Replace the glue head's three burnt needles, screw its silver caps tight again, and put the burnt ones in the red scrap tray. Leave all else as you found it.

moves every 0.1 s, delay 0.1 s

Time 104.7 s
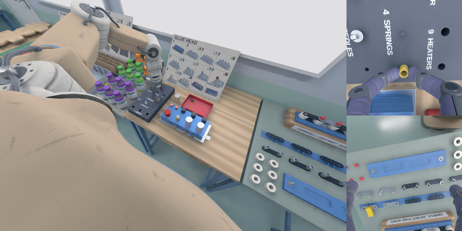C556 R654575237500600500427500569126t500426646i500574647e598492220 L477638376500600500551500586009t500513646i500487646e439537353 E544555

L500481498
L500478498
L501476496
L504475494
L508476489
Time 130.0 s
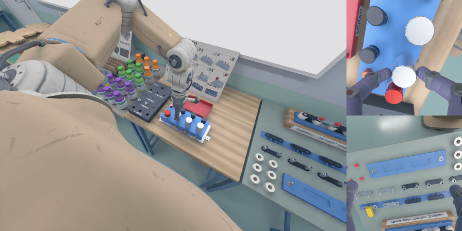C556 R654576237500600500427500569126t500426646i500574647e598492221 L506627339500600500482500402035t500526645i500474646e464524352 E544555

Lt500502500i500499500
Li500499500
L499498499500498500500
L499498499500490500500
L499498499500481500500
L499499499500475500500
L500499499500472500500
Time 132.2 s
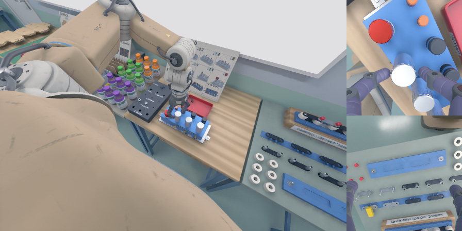C556 R654575237500600500427500569126t500426646i500574647e598492221 L505626340500600500581500559039t500528645i500473646e460531353 E544555

L499498500500445500500
L499499499500445500500e501503500
L499499499500446500500
L499499498500446500500
L499499499500447500500e503498499
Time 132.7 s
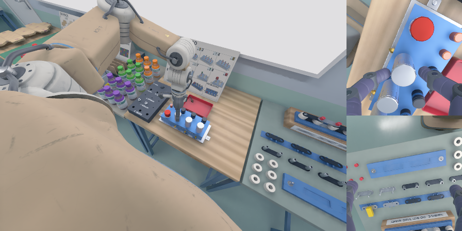C556 R654575237500600500427500569126t500426646i500574647e598492221 L505626340500600500487500599039t500528645i500473646e459534353 E544555

L499499499500448500500e504496499
L500498499500448500500e502499501
L499498498499450500500e500503500
L499498499500451500500
L499500499500453500500e502499500
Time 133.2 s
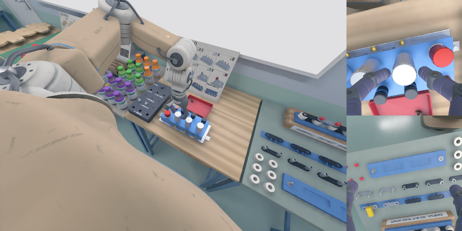C556 R654576237500600500427500569126t500426646i500574647e598492221 L505627340500600500419500558039t500528645i500473646e459534353 E544555

L500499499500456500500e504496499
L500498498500457500500e502498500
L499498498500459500500e501502500
L499498499500461500500e500504500
L500498500500464499500e499503500
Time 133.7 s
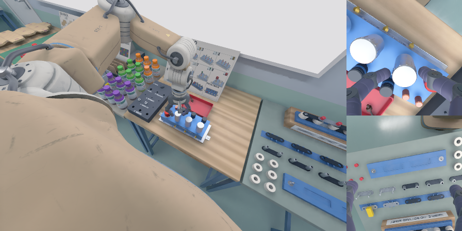C556 R654575237500600500427500569126t500426646i500574647e598492220 L505626339500600500401500484039t500528645i500473646e460533353 E544555

L499500499500467500500e500504501
L499498499500469500500e501502500
L499499499500472500500
L499500499500476500500
L499499499500486500500
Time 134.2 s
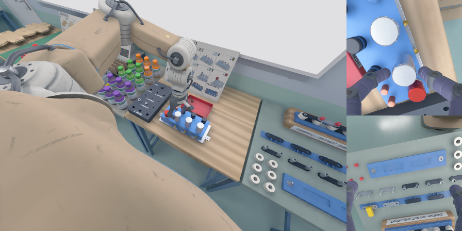C556 R654576237500600500427500569126t500426646i500574647e598492221 L506627339500600500426500433039t500528645i500473646e459535353 E544555

hold
hold
L499499499501500500500
hold
hold
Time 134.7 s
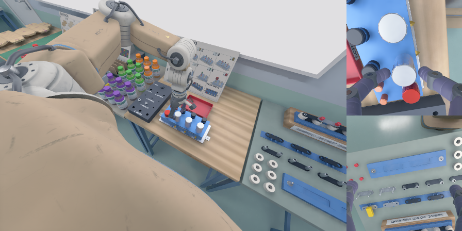C556 R654576237500600500427500569126t500426646i500574647e598492221 L505627339500600500435500424039t500528645i500473646e459535353 E544555

Lt500496501i500504501
hold
Lt500496500i500504500
Lt500495500i500506500
Lt500499500i500502500
Lt500486495i500521492
Lt500472487i500540479
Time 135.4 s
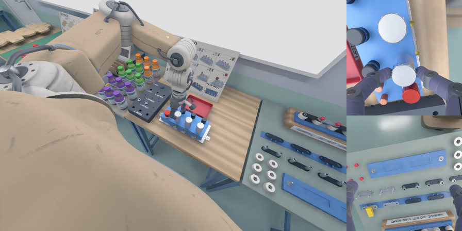C556 R654576237500600500427500569126t500426646i500574647e598492221 L505627339500600500435500424031t500524647i500476647e459535353 E544555

Lt500463479i500550465
Li500549467
L499498499500501500500i500549467
L499497499500509500500
L499497499500518500500
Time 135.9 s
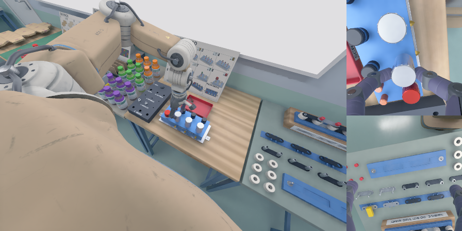C556 R654576237500600500427500569126t500426646i500574647e598492221 L505627339500600500435500424026t500521645i500478646e459535353 E544555

L499498499500526500500
L499498499500529500500
L499498499500531500500
L499498499500534500500e503495499
L499498499500537500500e503495499
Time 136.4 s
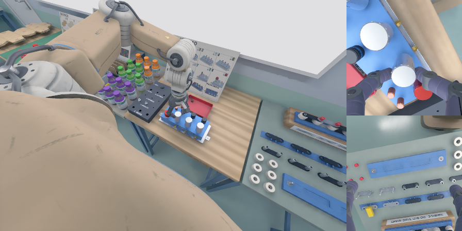C556 R654576237500600500427500569126t500426646i500574647e598492221 L505627339500600500409500459026t500521645i500479646e459535353 E544555

L499498499500539500500e503495499
L499498499500542500500e503496499
L499498499500544501500e504495500
L500498499500545501500e504496500
L500498500500546500500e504495499
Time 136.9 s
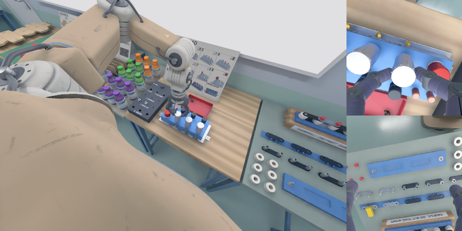C556 R654575237500600500427500569126t500426646i500574647e598492220 L505627339500600500404500528026t500521645i500478646e460532353 E544555

L499498500500549500500
L500498500500551500500
L500498500500552500500
L500498500501553500500
L500498500501553500500
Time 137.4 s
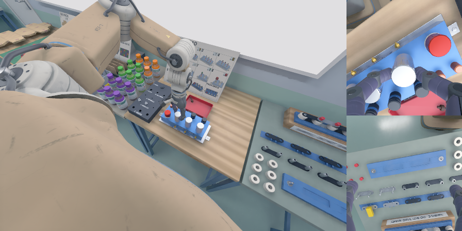C556 R654576237500600500427500569126t500426646i500574647e598492221 L505627340500600499459500591026t500521645i500478646e460531353 E544555

L500498500501555500500e506492498
L500498500500555500500e506491498
L500498499500555500500
L500498499500555500500
L500498499501555500500
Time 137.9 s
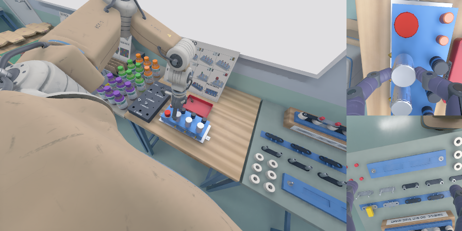C556 R654576237500600500427500569126t500426646i500574647e598492221 L505627340500600500559500581026t500521645i500478646e462527352 E544555

L499498499501555499500e500501500
L499497499500554499500e499501500
L499497499500553500500
L499498499500552500500
L499498499501551500500e501503500
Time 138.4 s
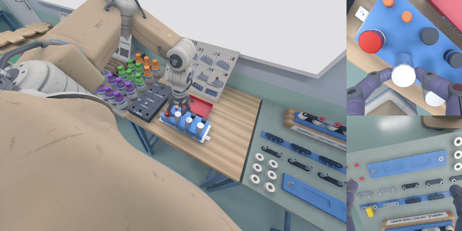C556 R654576237500600500427500569126t500426646i500574647e598492221 L505627340500600500600500509026t500521645i500478646e462527352 E544555

L500498499500549500500
L499498499500546500500
L500497499500545499500
L499497499500543499500
L499498499500542500500e499503501
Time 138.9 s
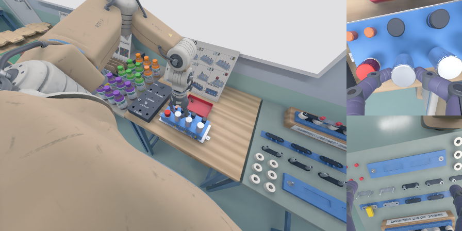C556 R654575237500600500427500569126t500426646i500574647e598492220 L506627340500600500573500432026t500521645i500478646e463526352 E544555

L499497499500538500500
L499497499500536500500
L499498499500533500500
L499497499500531500500
L499497499500528500500
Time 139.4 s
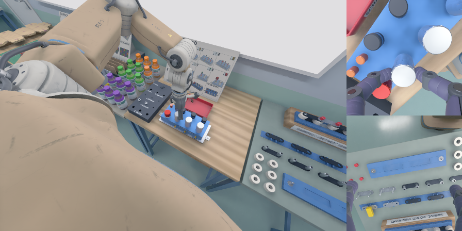C556 R654575237500600500427500569126t500426646i500574647e598492221 L506627339500600500515500401026t500521645i500478646e463527352 E544555

L499498499500524500500
L499497499500515500500
hold
hold
hold
